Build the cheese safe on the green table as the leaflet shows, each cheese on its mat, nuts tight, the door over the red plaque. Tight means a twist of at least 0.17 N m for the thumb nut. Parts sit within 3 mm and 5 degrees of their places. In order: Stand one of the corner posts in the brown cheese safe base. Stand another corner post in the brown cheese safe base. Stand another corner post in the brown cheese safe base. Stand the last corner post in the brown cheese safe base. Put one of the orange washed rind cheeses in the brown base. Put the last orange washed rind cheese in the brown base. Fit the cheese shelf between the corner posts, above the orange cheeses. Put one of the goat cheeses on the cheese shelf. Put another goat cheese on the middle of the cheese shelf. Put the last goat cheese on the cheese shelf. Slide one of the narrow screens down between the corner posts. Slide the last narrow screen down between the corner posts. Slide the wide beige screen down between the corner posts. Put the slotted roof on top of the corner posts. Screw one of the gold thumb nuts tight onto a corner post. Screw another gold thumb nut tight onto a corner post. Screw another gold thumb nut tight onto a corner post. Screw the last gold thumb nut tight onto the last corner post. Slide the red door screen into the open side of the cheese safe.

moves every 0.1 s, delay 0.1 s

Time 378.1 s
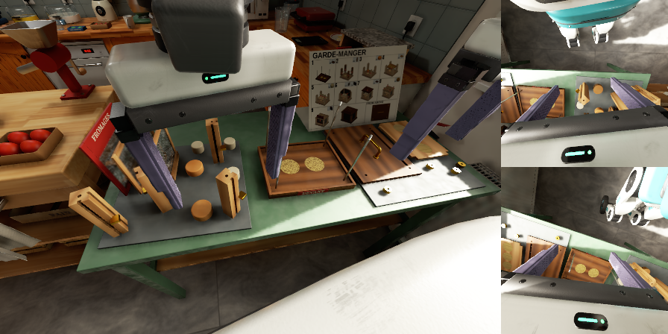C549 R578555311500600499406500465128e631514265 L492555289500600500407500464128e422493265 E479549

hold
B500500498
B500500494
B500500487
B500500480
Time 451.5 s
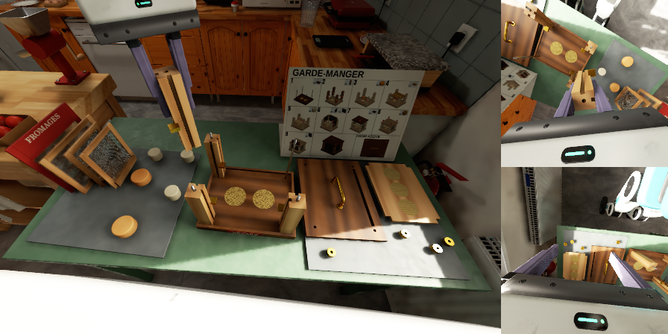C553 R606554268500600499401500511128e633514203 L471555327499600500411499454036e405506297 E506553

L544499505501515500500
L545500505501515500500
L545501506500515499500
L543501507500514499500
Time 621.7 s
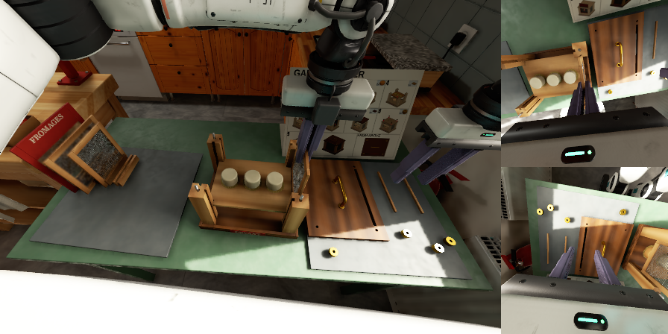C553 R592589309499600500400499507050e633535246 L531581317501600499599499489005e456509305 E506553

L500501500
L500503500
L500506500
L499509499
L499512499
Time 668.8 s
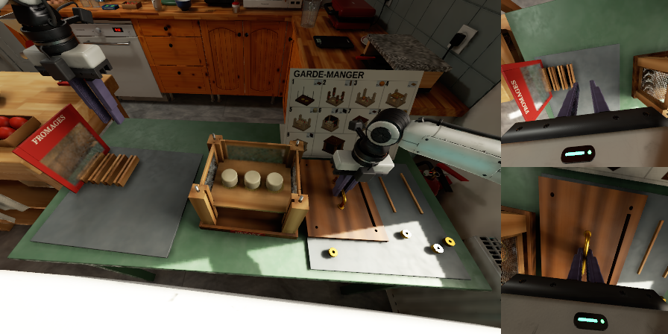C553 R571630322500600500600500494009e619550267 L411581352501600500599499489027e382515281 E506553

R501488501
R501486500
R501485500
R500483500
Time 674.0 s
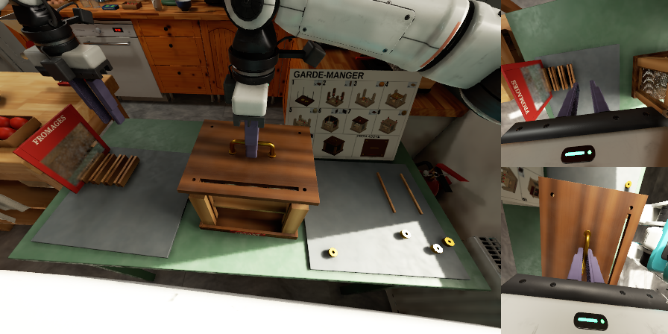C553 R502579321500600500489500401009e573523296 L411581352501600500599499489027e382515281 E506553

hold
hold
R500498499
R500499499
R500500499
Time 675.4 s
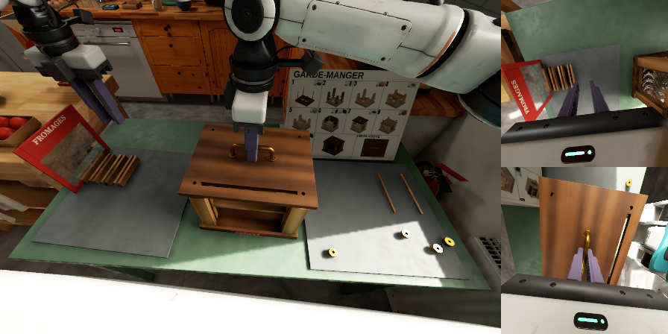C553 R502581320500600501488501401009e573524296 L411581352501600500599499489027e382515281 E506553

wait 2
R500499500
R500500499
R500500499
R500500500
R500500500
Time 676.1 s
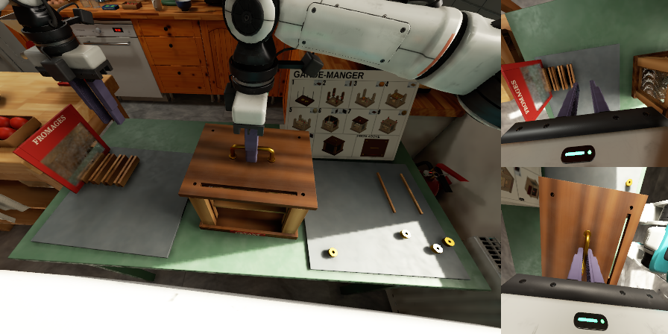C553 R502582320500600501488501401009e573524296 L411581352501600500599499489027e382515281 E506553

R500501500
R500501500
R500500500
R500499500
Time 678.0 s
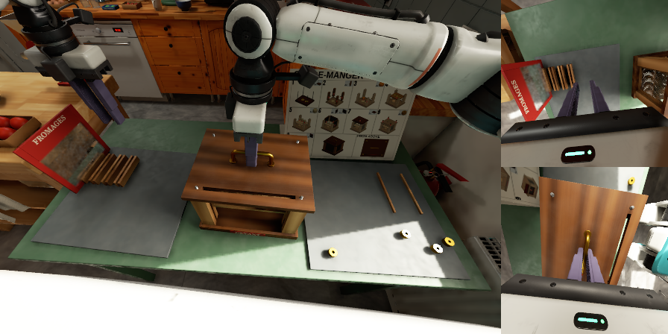C553 R502587321501600501488501401009e573527296 L411581352501600500599499489027e382515281 E506553

R500501500
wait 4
R500501500500499500527
R500500500
hold
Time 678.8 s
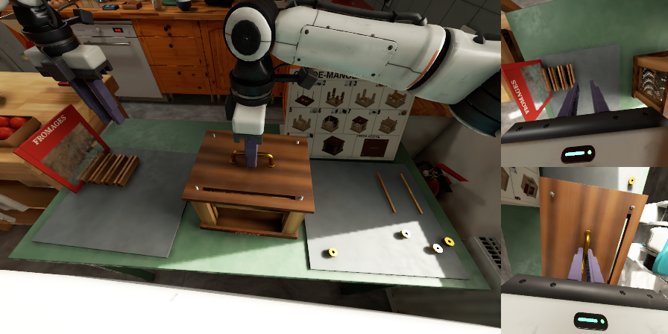C553 R502587321501600501489501401010e573527296 L411581352501600500599499489027e382515281 E506553

hold
hold
hold
hold
R500497500 L500501500e500504500
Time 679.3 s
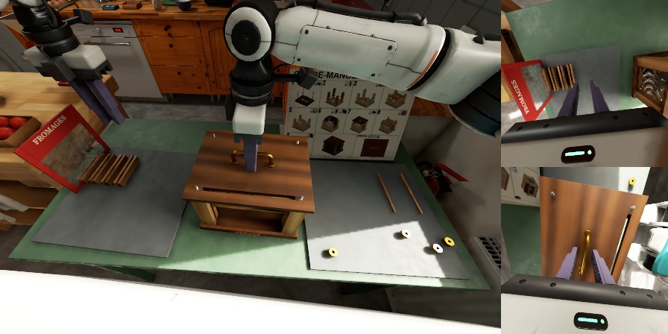C553 R501587321501600501489501401036e573527296 L411581352501600500599499489027e382515281 E506553

R500493500
R500486500
R500479500
R503474499
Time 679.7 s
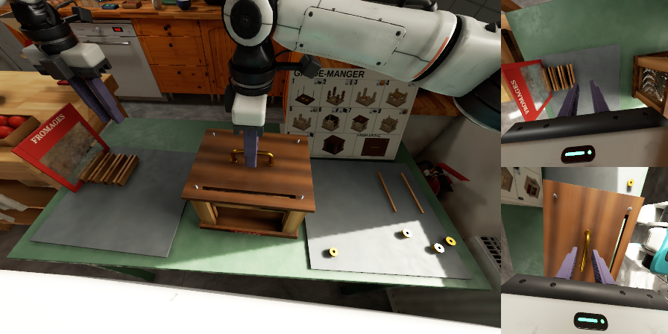C553 R502580321501600501489501401036e573524296 L411580352501600500599499489027e382515281 E506553

R507474498 L500500500
R521482495
R535492493
R543499491499499500500
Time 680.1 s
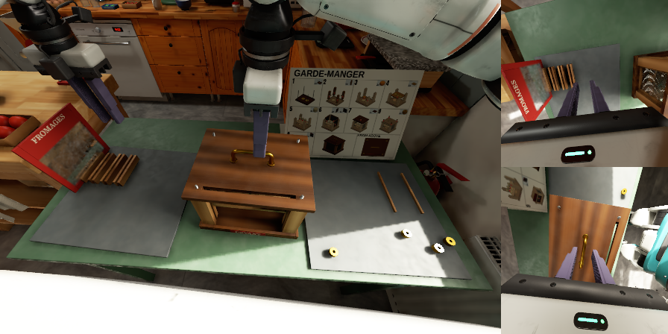C553 R510572319501600502489502401036e581521294 L411580352501600500599499489027e382515281 E506553

R544501491
R542502491499499500500e539503484
R542502491e537502482
R543503491e536504480
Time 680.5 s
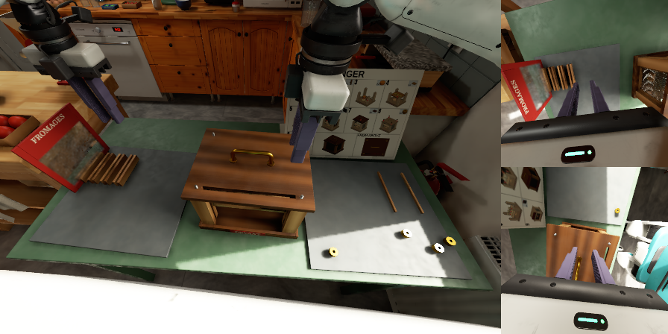C553 R529573315500600501491501400036e598523287 L411580352501600500599499489027e382515281 E506553

R543505491500499499500
R543507490
R541511489499499500500
R535520487499499500500
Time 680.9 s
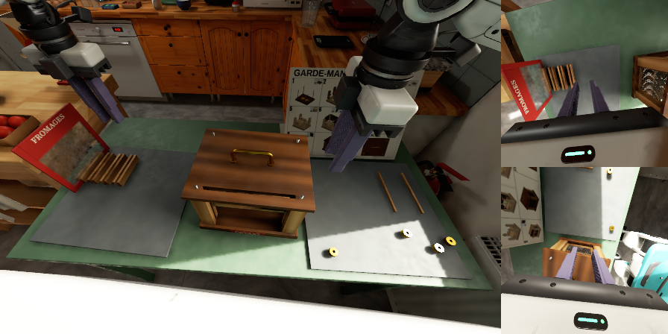C553 R548576310500600501492501400036e614527275 L411580352501600500599499489027e382515281 E506553

R527529486
R517536486
R511540487
R509542487
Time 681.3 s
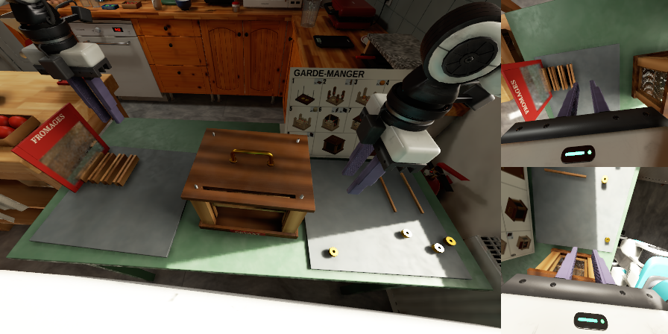C553 R557591304500600501493501400036e622535266 L411580352501600500599499489027e382515281 E506553

R509541487e510515485
R509540487e509513485
R509539487e508512486
R505537484
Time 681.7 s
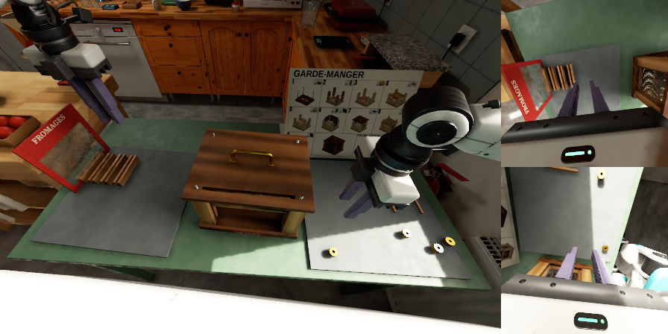C553 R561609298501600500493501400036e626541260 L411580352501600500599499489027e382515281 E506553

R501532481
R497525478
R492520475
R489515474
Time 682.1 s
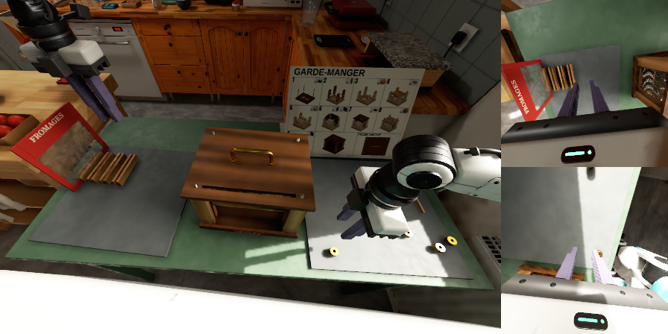C553 R559620288500600501493501400036e628545256 L411579352501600500599499489027e382515281 E506553

R489513476
R491514482
R493516488
R496516494
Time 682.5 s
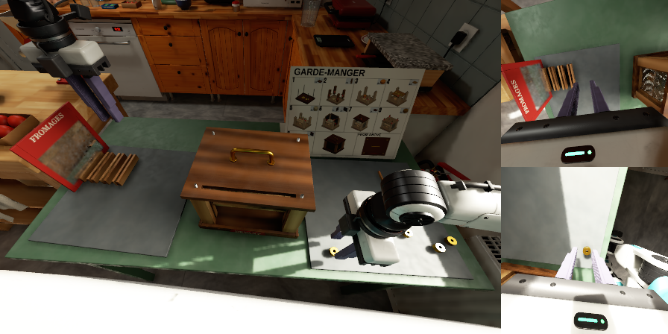C553 R555627280501600501493501400036e627549257 L411579352501600500599499489027e382515281 E506553

R498514498
R500511500
R500508500
R500504500
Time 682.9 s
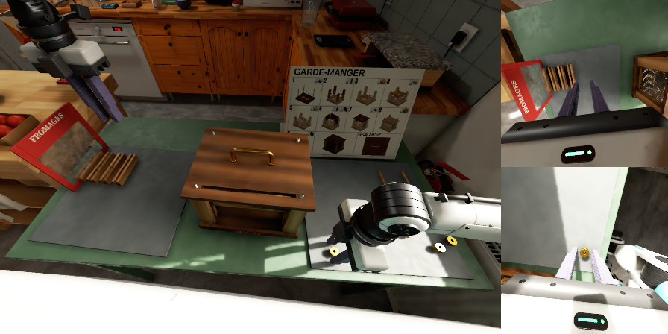C553 R555632280501600500493501400036e626552257 L411579352501600500599499489027e382515281 E506553

hold
hold
R501500500
R502500500500500500495
hold
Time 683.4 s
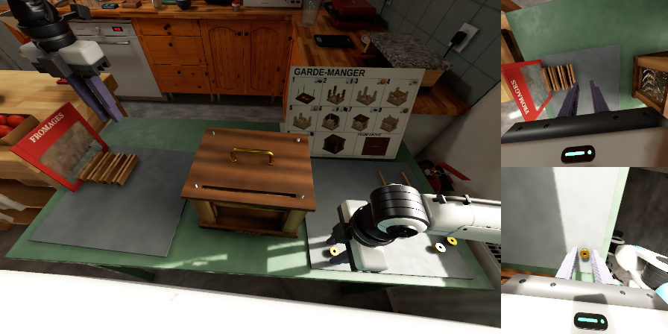C553 R555632280500600501493501400036e626552257 L411579352501600500599499489027e382515281 E506553

hold
hold
hold
R500500500500500500495
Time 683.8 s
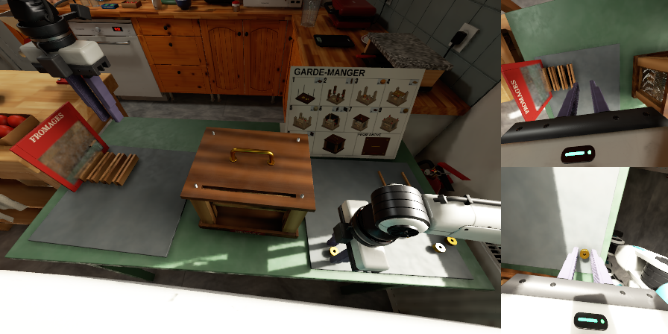C553 R555632280500600501493501400031e626552256 L411579352501600500599499489027e382515281 E506553

hold
R500501500500500500495
hold
R500500501500500500495
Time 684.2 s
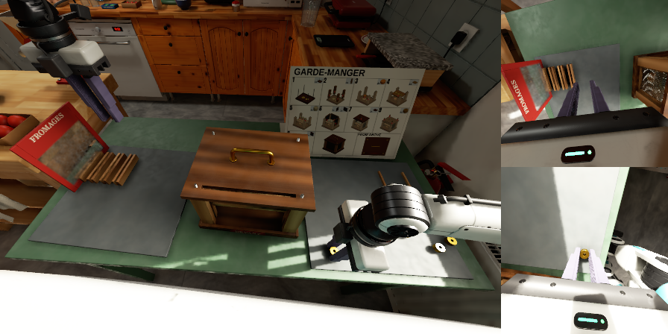C553 R555632280500600501493501400022e626552256 L411579352501600500599499489027e382515281 E506553

hold
R500500500500500500495
R500500500500500500504
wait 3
R500498500
R500495500
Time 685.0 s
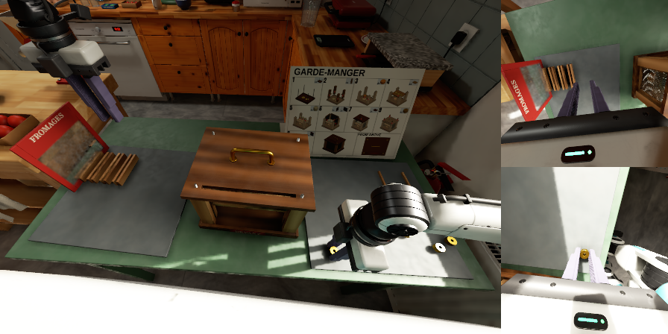C553 R555632280500600500493500400022e626552256 L411579352501600500599499489027e382515281 E506553

R501491501
R502487502500499500500
R504482506500496500500
R507480512500494500500
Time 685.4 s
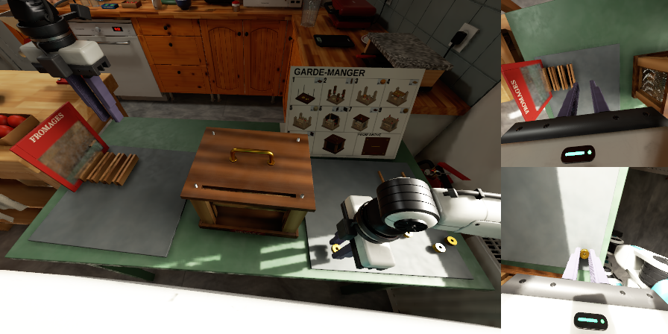C553 R556626281500600501495501400022e627549256 L411579352501600500599499489027e382515281 E506553

R510482519500491500500
R512484524500488500500e501486501
R510482524500485500500
R508481521500483499500
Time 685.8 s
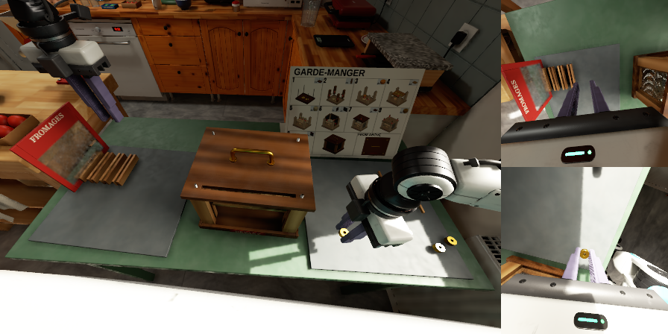C553 R561619290500600500513500401022e628543256 L411579352501600500599499489027e382515281 E506553

R504482515501483499500
R501483509501483500500
R499483505500483500500
R497483502500483500500
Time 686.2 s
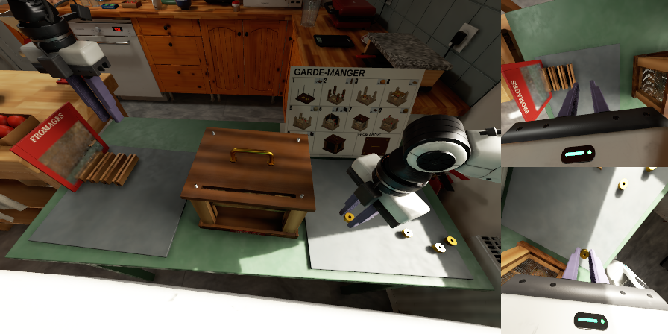C553 R562611295500600501539501408022e628540258 L411579352501600500599499489027e382515281 E506553

R496483501500483500500
R496484500500483500500
R496484501500483500500
R495484501500483500500
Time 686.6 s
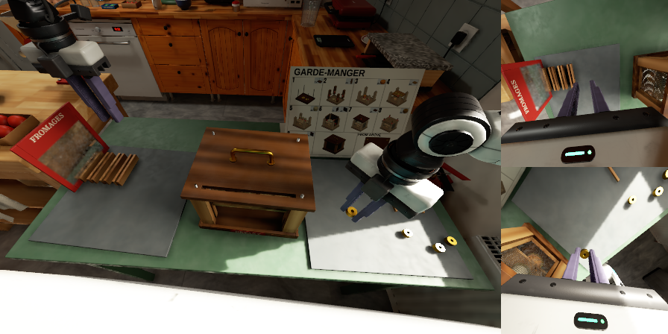C553 R560603295500600501561501421022e627537259 L411579352501600500599499489027e382515281 E506553

R495483501500483499500
R496483500500483499500
R496484501500483500500e498490504
R497484501500483500500
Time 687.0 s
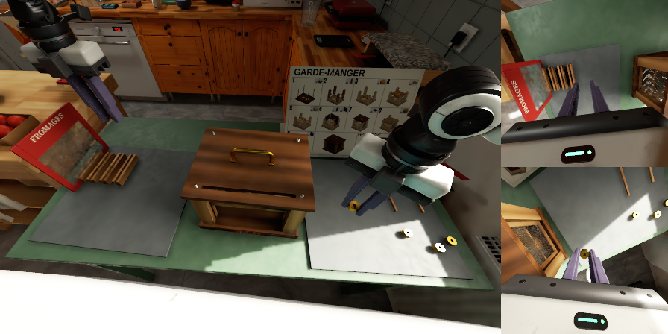C553 R558596295500600502580501440022e625535262 L411580352501600500599499489027e382515281 E506553

R497484501500483500500
R497484501500483500500
R496484501499483500500
R496484501500483500500
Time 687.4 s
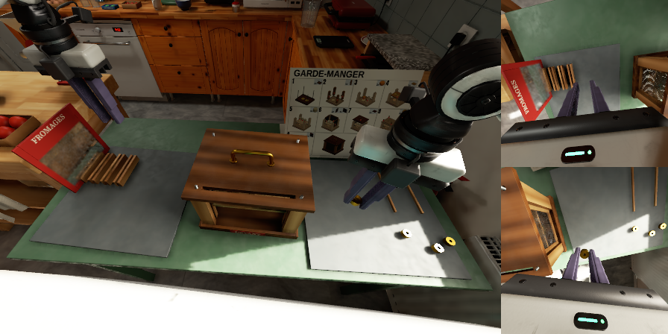C553 R557590296500600501593501463022e624532263 L411580352501600500599499489027e382515281 E506553

R496484501500483500500
R496484500500483500500
R495485500500483500500
R494486500500483500500
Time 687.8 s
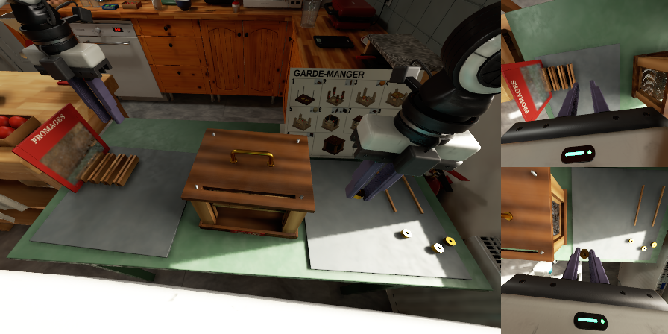C553 R555583296500600502599501489022e623530266 L411580352501600500599499489027e382515281 E506553

R492489501500483500500
R491492501500483500500
R488495500500483500500e492494509
R486497500500483500500
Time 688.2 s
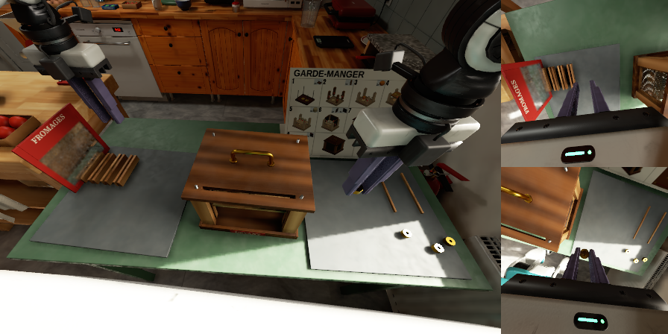C553 R551579296499600501599500515022e619528269 L411580352501600500599499489027e382515281 E506553

R484499500500483500500
R484500499500482500500
R484500500500483500500
R484500500500483501500
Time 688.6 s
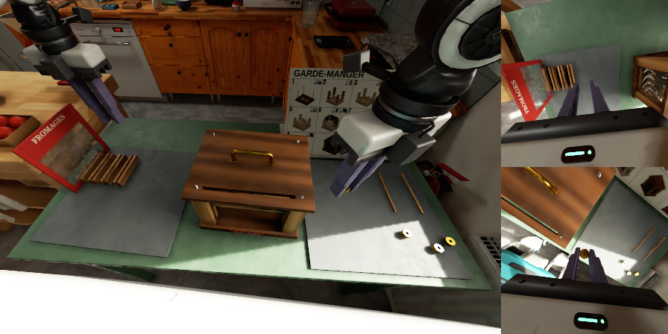C553 R544579296500600501591500541022e614527275 L411580352501600500599499489027e382515281 E506553

R484500500500483501500
R484500500501483500500
R485499500501483500500
R485500500500483500500
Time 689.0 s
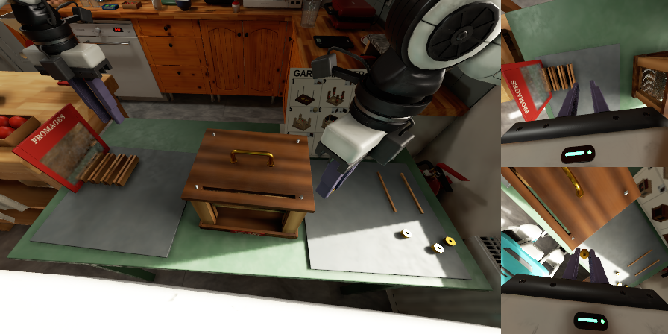C553 R537579296499600502577500563022e609528280 L411580352501600500599499489027e382515281 E506553

R485500500500483500500
R485500500500483500500
R486500500500485500500e487497508
R488502499500487500500
